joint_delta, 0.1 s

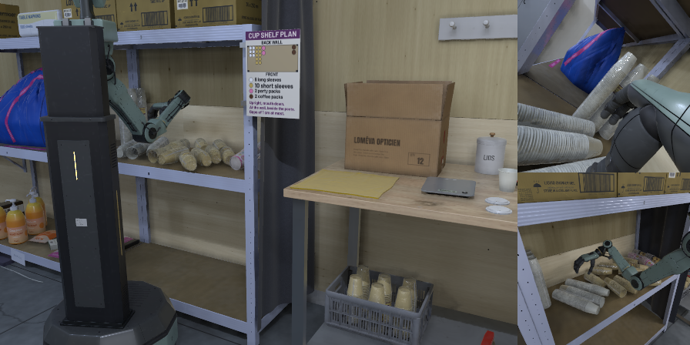R joints 22 34 87 63 -94 -58, 711 -19 1004, 26 38 -89, 46 76 46, 79, tips 13 4 148, 27 102 150, 5 102 150, -16 101 145. Torso joints 603. Base. Camera -1814 -900 1326, 97 11 -23, 11 -99 -1

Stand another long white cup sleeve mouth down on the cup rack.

R515548411524418358499t500500500m500501500r500500500 B500500500
